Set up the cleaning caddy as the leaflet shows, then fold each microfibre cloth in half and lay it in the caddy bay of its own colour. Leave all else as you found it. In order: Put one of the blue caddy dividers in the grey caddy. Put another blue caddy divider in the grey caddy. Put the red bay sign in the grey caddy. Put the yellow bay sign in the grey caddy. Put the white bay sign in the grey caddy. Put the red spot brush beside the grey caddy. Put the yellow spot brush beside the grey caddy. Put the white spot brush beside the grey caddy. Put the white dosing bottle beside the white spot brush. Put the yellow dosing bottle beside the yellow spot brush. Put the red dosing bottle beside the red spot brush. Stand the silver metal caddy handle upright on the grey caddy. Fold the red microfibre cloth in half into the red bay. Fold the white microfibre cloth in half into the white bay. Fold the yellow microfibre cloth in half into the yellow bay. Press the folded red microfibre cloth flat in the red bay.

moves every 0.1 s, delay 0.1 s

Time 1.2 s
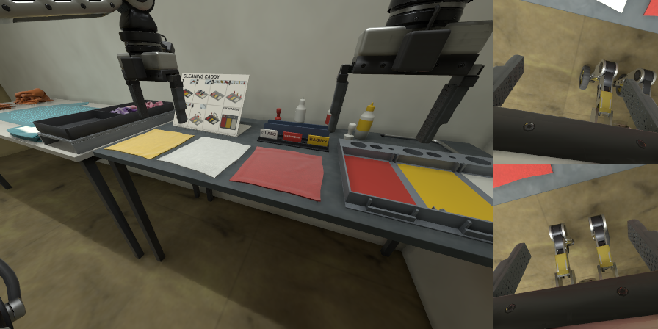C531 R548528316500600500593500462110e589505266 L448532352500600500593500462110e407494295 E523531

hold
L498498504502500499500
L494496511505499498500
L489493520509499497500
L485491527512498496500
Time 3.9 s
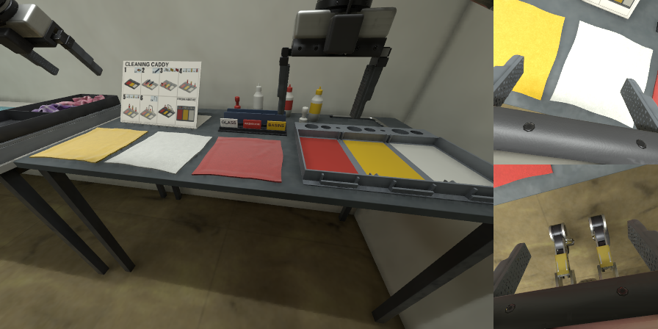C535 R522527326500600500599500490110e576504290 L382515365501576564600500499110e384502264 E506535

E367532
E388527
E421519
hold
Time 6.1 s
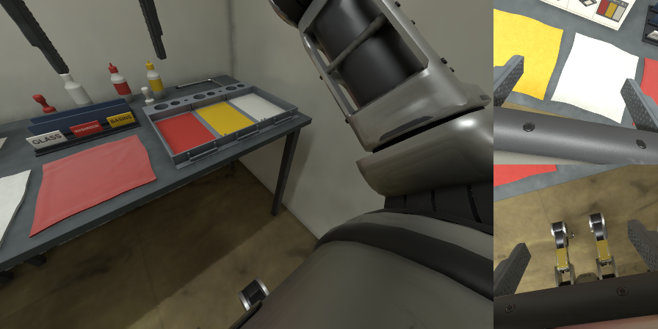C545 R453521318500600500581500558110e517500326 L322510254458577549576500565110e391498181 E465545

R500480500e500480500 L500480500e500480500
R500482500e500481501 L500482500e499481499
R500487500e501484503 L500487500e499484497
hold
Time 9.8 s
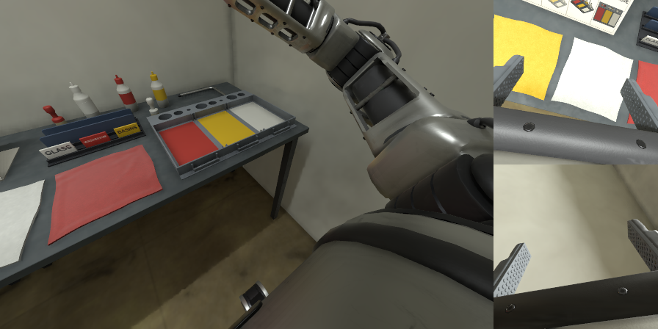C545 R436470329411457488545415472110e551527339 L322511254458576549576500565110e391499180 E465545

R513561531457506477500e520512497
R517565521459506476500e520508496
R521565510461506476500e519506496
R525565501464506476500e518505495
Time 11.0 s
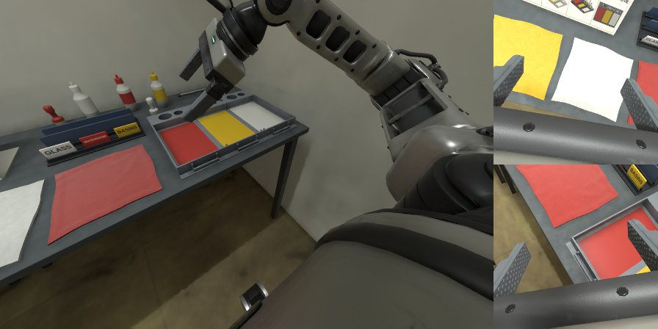C545 R467540336425566503477470593110e574536334 L322511254458576549576500566110e391499180 E465545

R525517484489501487500
R521513486491500489500
R516509489494500492500
R511506493496500494500
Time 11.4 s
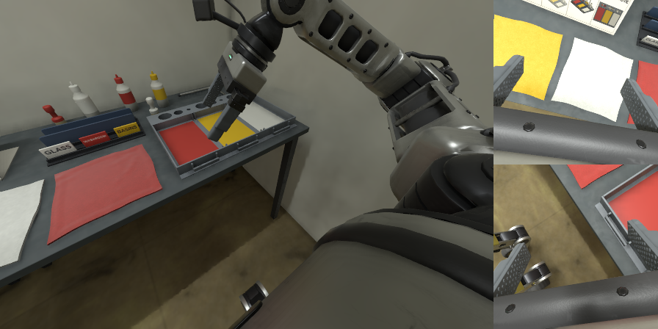C545 R480549327442581490475495597110e577536332 L322511254458576549576500565110e391499180 E465545

R506504496
R502501499499500499500
hold
hold
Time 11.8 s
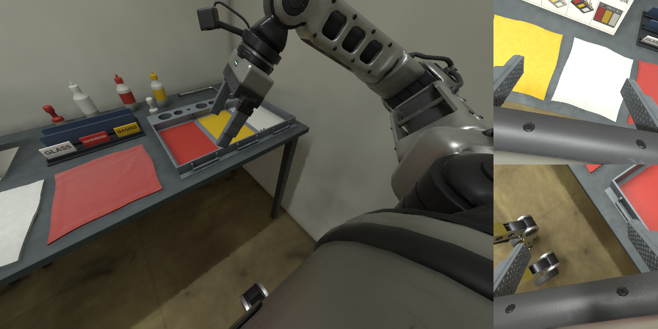C545 R484551325447584487476500597110e578536332 L322511254458576549576500565110e391499180 E465545

hold
L504504491499499498500
L509509481497497496497
R500500499 L515513470496494494500
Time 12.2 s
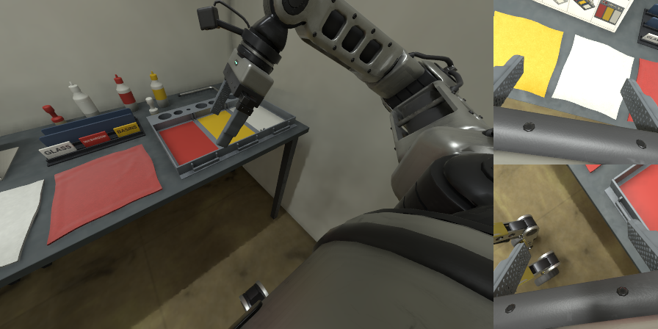C545 R484551325447584486476500597110e578536332 L324512252459578547575499566109e391499179 E465545

L519515463495492492500
L521517458494492491500
L522517457493492491497
L524517457493492490500
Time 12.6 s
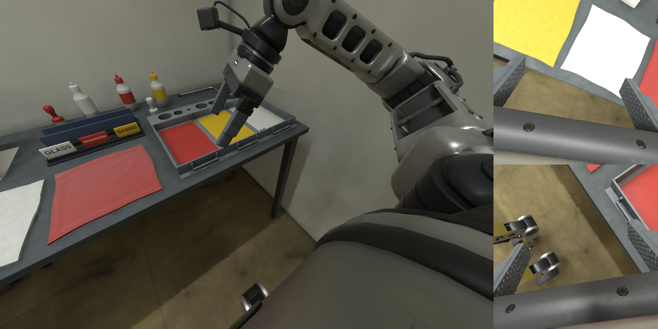C545 R484551325447584486475500597110e578536332 L332519236463585537567496574104e393505169 E465545

L525517457494492490500
L525518458494492490500
L523517460493492491496
L518512470494494493500
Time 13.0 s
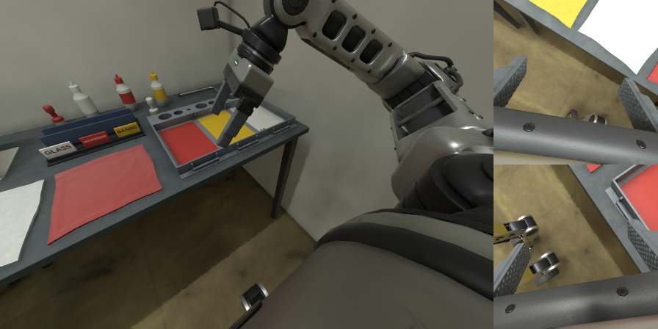C545 R484551325447584486475500597110e578536332 L341525220470591527558494581104e393519160 E465545

L512506481496496496500e500512496
L509504487497497497500e506500491
L508504487498497497500e508496489
L508505486498497496500e510496488
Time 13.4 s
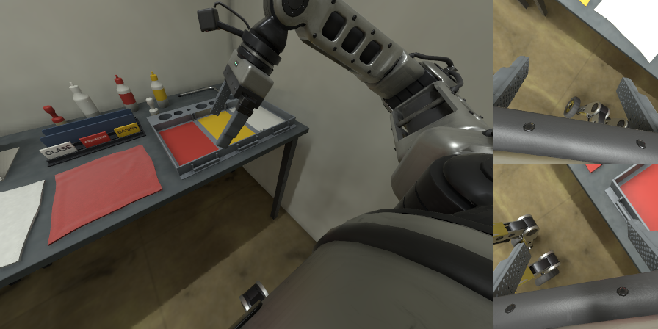C545 R484552325447584486475500597110e578536332 L347529211475595520552496585100e393527158 E465545

L508505487498498497500e511493487
L509506485498498497503e516488483
L515510474496495494500e530477473
Re498503501 L522516463495493492493e543469469
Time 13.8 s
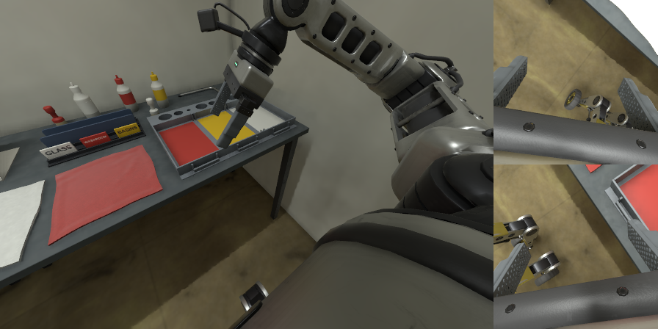C545 R484552325447584486475500597110e578537332 L351532204480597516548496588103e398524152 E465545

L526517459494492491500e548467472
L526517460494492491493e546467481
L524517461494492491500e542469488
L522515463494492491500e532481492
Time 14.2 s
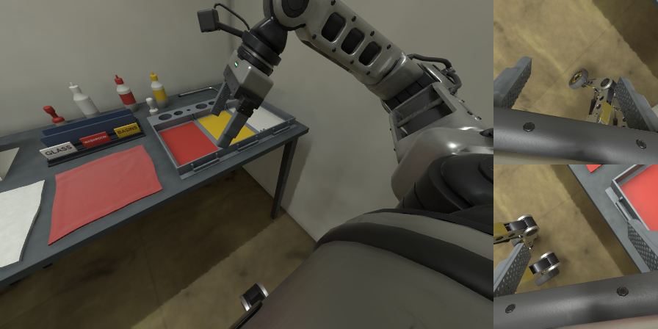C545 R484552325447584486476500597110e578537332 L362539186491599506537498593094e417510141 E465545

L515510472496494493500e519493495
L509506482498496496500
L504503491
L501501498499500499500
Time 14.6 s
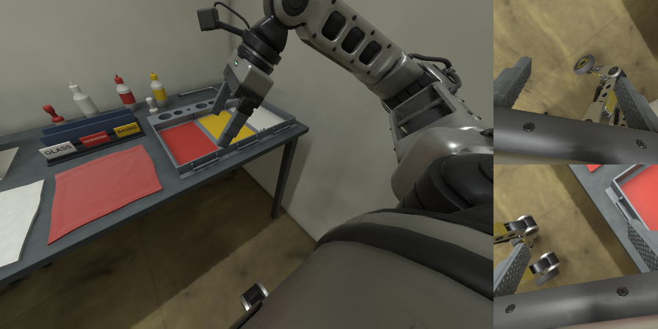C545 R484551325447584486476500597110e578537332 L368543176499600501529499596094e427505138 E465545

hold
hold
B501500500
B508500500
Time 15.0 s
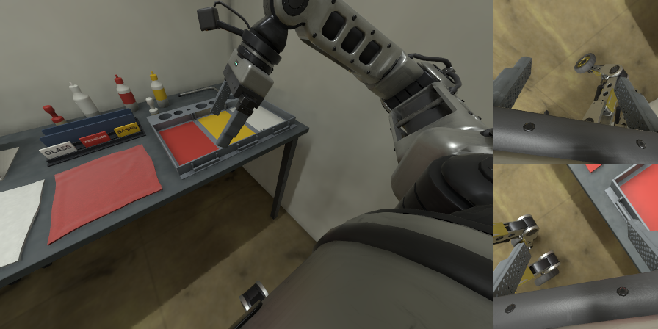C545 R484551325447584487476500597110e578537332 L368543176500600500529500596094e427505138 E465545

L500500500 B521500500
B536500500
B548500500
B556500501
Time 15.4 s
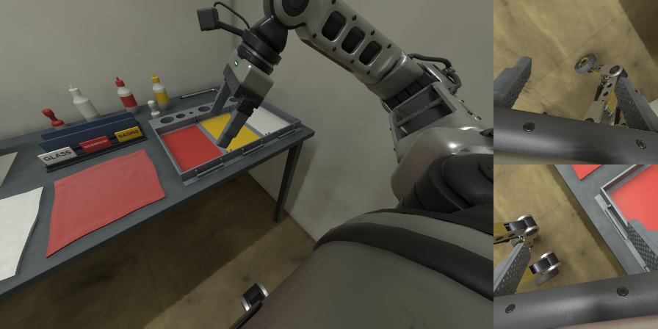C545 R484551325447584487476500597110e579537330 L368543176500600500529500596094e429505136 E465545

B561500501
B562500500
B558500500
B552500500
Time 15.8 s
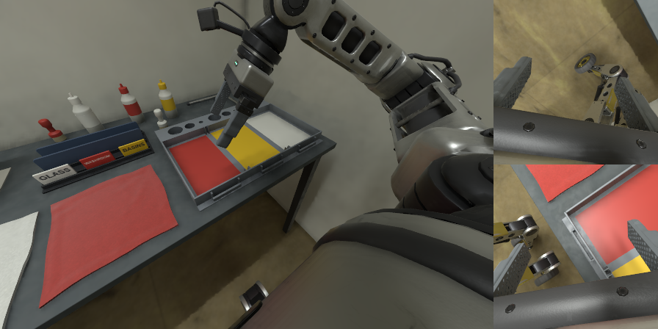C545 R484551325447584487476500597110e578537332 L368543176500600500529500596094e428505138 E465545

B542500501
B530500500
B516500500
B505500498
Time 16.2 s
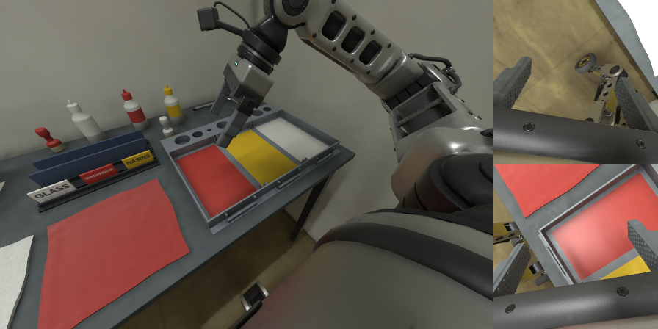C545 R484552325447584486476500597110e579537331 L368543176500600500529500596094e428505137 E465545

B499500492
B499500483
B501500473
B503500464
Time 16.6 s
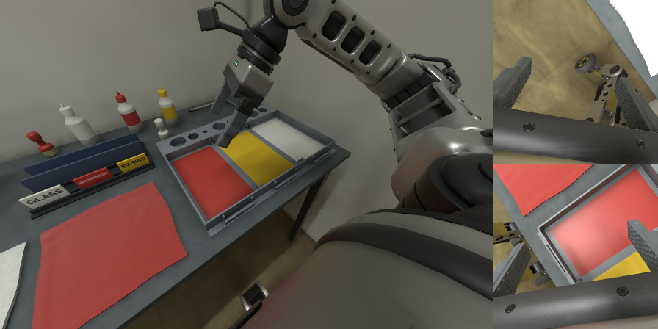C545 R484551325447584487475500597110e577537333 L368543176500600500529500596094e428505138 E465545

R501500501 L499500501 B503500455
B503500448
L500500501 B503500441
B503500435
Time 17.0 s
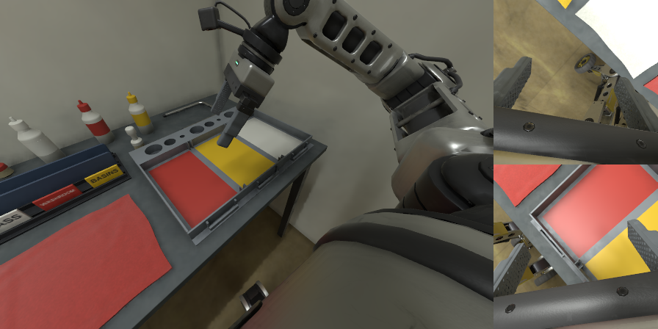C545 R484551325447584487476500597110e576537333 L368543176500600500529500596094e429505137 E465545

L500500501 B503500429
B503500425
B503500421
B503499419
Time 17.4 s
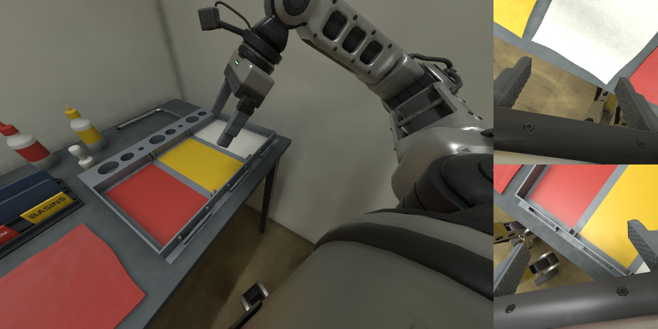C545 R484551325447584487476500597110e575537334 L368543176500600500529500596094e430505136 E465545

R501500500 B504499418
B504500418
B503500419
B503500421
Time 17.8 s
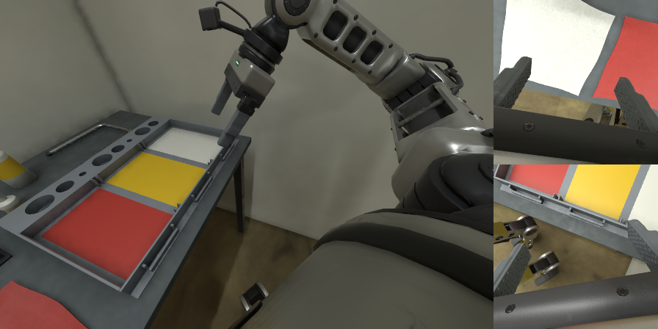C545 R484551325447584486476500597110e575537334 L368543176500600500529500596094e430505136 E465545

B503500424
B503500428
B503500433
B503500439
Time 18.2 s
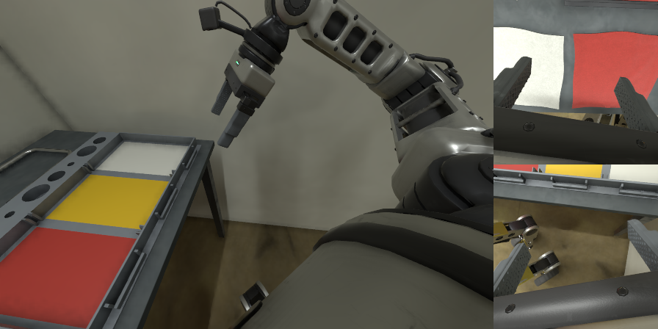C545 R484551325447584487476500597110e576537333 L368543176500600500529500596094e429505136 E465545

R499500500 B502500446
B502499454
B502500462
B501500471
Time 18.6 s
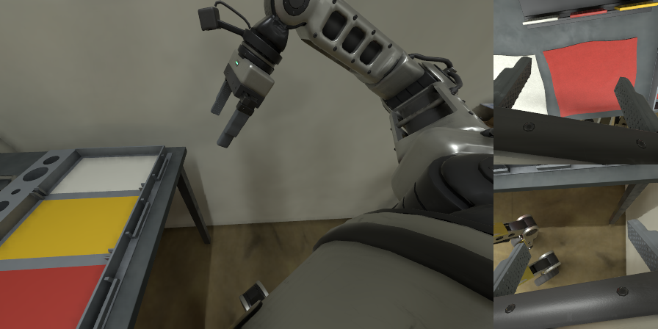C545 R484551325447584486476500597110e578537332 L368543176500600500529500596094e427505138 E465545

L500500499 B501500480
R500500499 L501500498 B500500490
R499500500
hold
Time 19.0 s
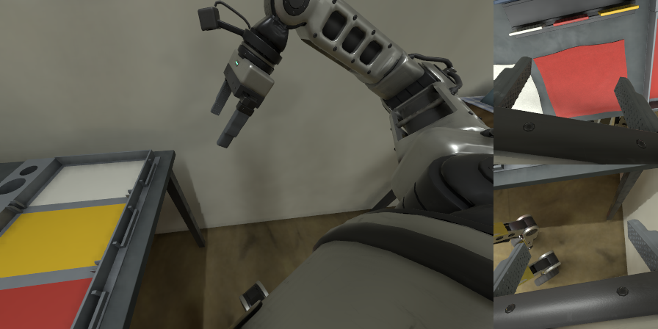C545 R484551325447584486475500597110e578537332 L368543176500600500529500596094e427505138 E465545

hold
L500500500
hold
hold
E507500
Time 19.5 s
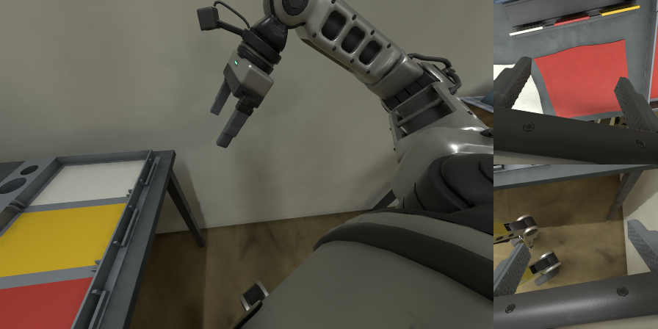C545 R484551325447584487476500597110e578537332 L368543176500600500529500596094e427505138 E465545

E526499
E555498
E588497
E617495
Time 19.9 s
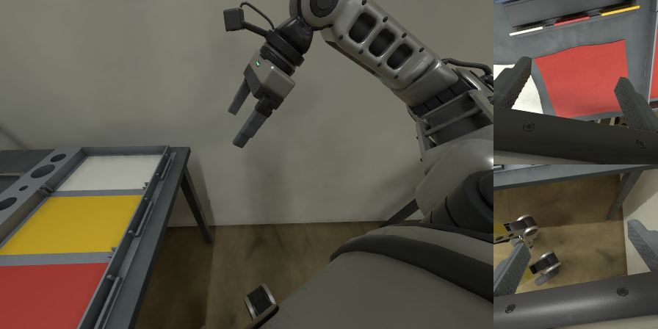C545 R496551326446584494489500599110e591537320 L362543194500600500542500591094e416505149 E473545

E639494
E652494
E654494
E646495
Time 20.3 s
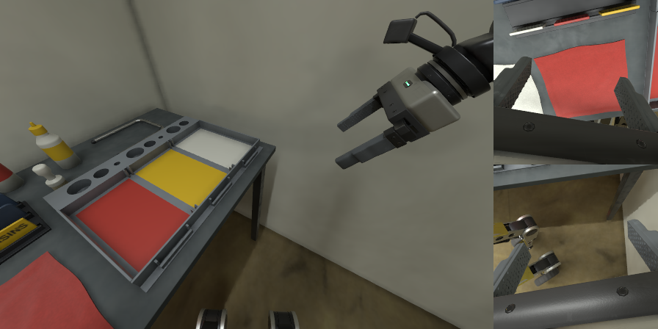C543 R550552312451584525546500589110e625537255 L364544276500600500585500552094e384505209 E506543

E628495
E602496
E568497
hold
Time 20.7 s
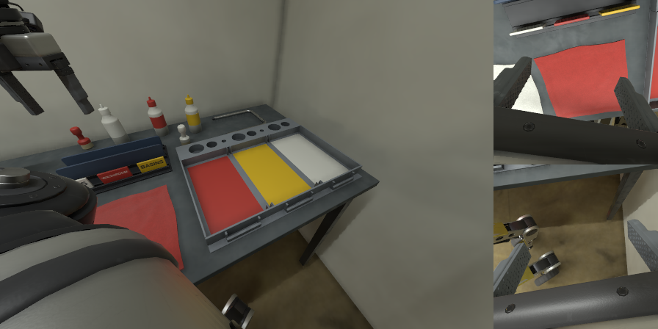C542 R584552275471584546585500553110e619538187 L406544339500600500600500501094e389506271 E537542

hold
hold
hold
hold
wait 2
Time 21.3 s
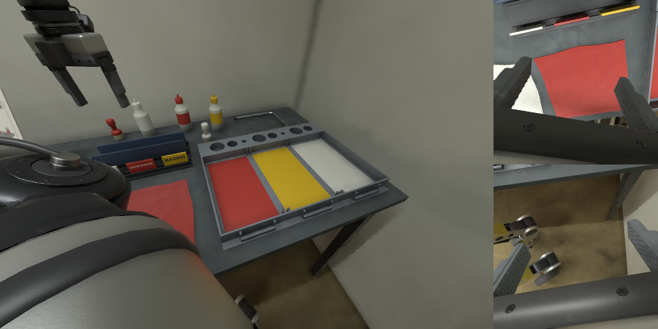C542 R587552268475584549589500546110e615538177 L416544347500600500600500493094e392506280 E542542

L499502502500504500503
L498504505500508500495
L496506508500512500500
L495507510500515500497
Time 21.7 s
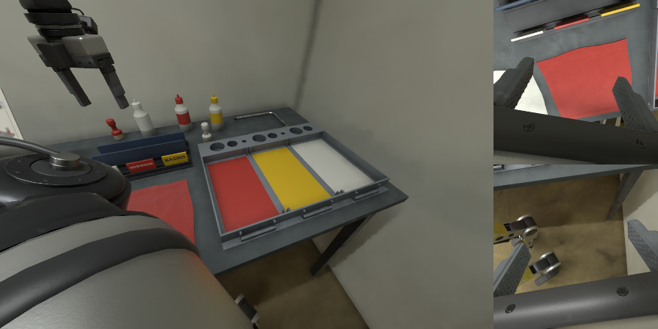C542 R587552268475584549589500546110e615538177 L415545348500600500599500485089e392507281 E542542

L495508511500517500500
L495508511500518500497
L495508511500517500500e501501507
L495508512500517500497e503495506
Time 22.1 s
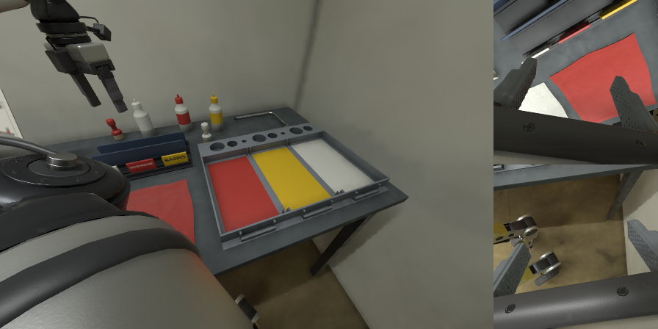C542 R587552268475584549589500546110e615538177 L413549353500600500592500460084e392510285 E542542

L495508513500517500500e503498508
L495508513500517500497
L495508512501517500500
L496508512501517500497
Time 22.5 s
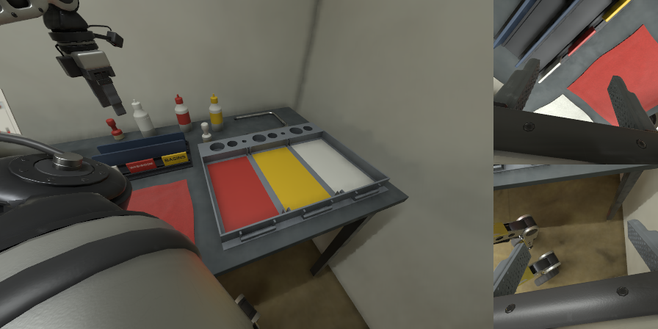C542 R587552267475584549589500546110e615538177 L411552358500600499579499439078e393510289 E542542

L496508511500517500500
L495508511500517500497
L495507511501517501500
L496507511501517501500
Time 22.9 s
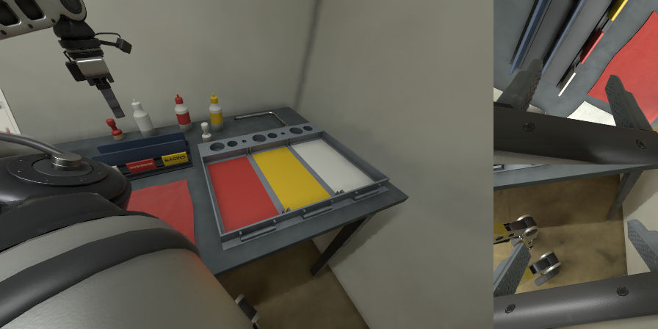C542 R587552268475584549589500546110e615538177 L408556363500600500561500420072e393513293 E542542

L496508511500518500500
L495508510500517500496
L496506508500512500500
L497504505500507500500
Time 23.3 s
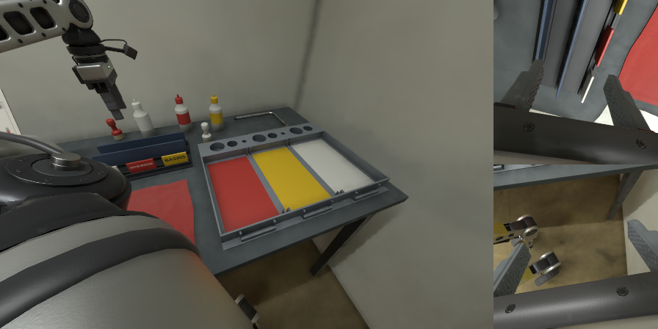C542 R587552267475584549589500546110e615538177 L407559367500600500539500408068e393515297 E542542

L498502503500504500500
hold
hold
hold
L500507500500500500495
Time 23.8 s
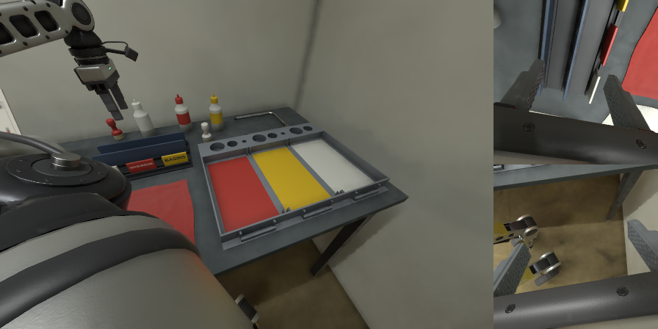C542 R587552268475584549589500546110e615538177 L406560368500600500534500406068e394516298 E542542

L500517500500500500485
L500527499
L499534499500499500489
L501537499
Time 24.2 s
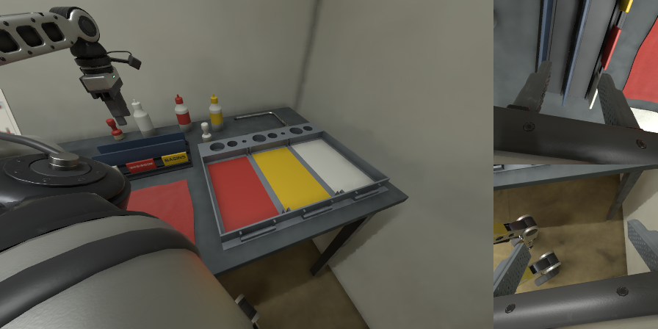C542 R587552267475584549589500546110e615538177 L406566368500600500534500406053e393517298 E542542

L503537499500500500489
L502537500
L500536500
L499536499
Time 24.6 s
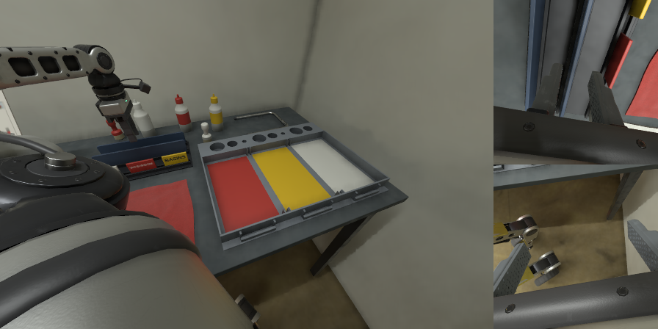C542 R587552268475584549589500546110e615538177 L406580368500600500535500406031e393519298 E542542

L498535499
L499527500
L500516500
L500507499
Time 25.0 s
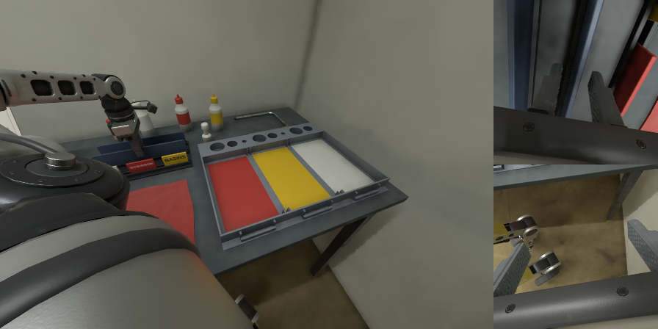C542 R587552267475584549589500546110e615538177 L406597368500600500535500406031e393521300 E542542

hold
L500500500
hold
L500500500500500500486
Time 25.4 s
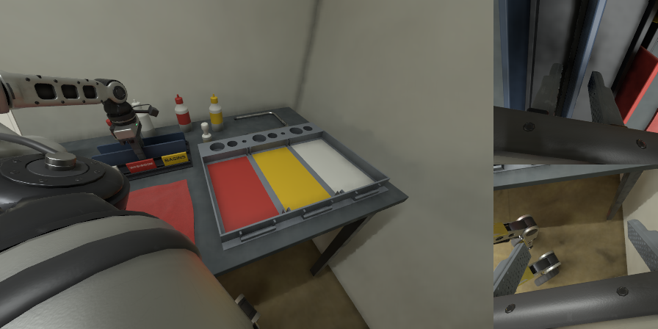C542 R587552267475584549589500546110e615538177 L406598368500600500535500406031e393521300 E542542

L501500501
L501500501500500500491
hold
L500500500500500501500
